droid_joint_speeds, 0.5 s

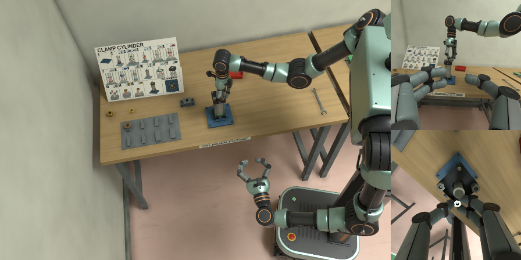R joints 34 0 68 0 -102 109, 590 -238 1041, 0 1 -100, -32 -95 0, 4, tips 0 -11 145, 12 12 146, -12 9 147. L joints -11 11 84 114 -73 -20, 422 94 1081, 37 -92 11, -93 -37 0, 29, tips 0 24 129, 12 -23 131, -12 -23 131. Torso joints 943. Base. Camera 395 754 2317, 19 -52 -84, -97 -21 -9

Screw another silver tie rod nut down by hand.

[0.01, 0.00, -0.01, -0.01, 0.01, 1.65, 1.00, 0.000, 0.004, -0.002, 0.000, 0.000, 0.000, 0.000, -0.004, -0.001, 0.00, 0.00, 0.00, 0.00, 0.00, 0.00, 0.77, 0.000, 0.000, 0.000, 0.000, 0.000, 0.000, 0.000, 0.000, 0.000, 0.000, 0.000, 0.000, 0.000]
